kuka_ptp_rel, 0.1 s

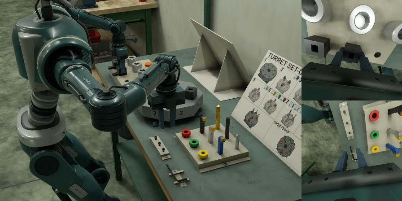R joints 86 85 -86 129 90 -90 -45, 326 -339 152, 0 0 -100, 100 -1 0, 26. L joints 79 79 -94 121 80 -79 44, 355 340 74, 0 0 -100, 0 -100 0, 44. Torso joints 404. Base. Camera -49 -1308 798, 28 84 -47, 94 -34 -4

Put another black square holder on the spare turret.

R: PTP_REL {A1 -0.01, A2 0.12, A3 0.00, A4 0.06, A5 0.00, A6 0.04, A7 -0.06}
L: PTP_REL {A1 0.67, A2 0.33, A3 0.67, A4 0.48, A5 0.75, A6 -1.07, A7 -0.02}
L: GRIP(32.7)
